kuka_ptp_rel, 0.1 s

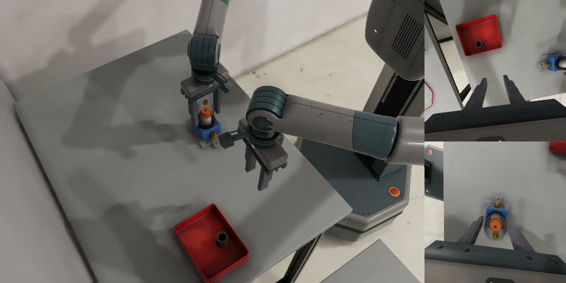R joints 94 18 -93 73 -86 89 137, 711 -79 84, 0 0 -100, 99 15 0, 68. L joints 108 30 -103 75 -74 90 46, 711 214 179, -1 0 -100, 3 -100 0, 48. Torso joints 667. Camera 1019 608 1041, -24 -51 -82, -90 44 0

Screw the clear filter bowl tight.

R: PTP_REL {A1 1.18, A2 -0.20, A3 0.53, A4 -0.43, A5 0.82, A6 1.20, A7 -0.17}
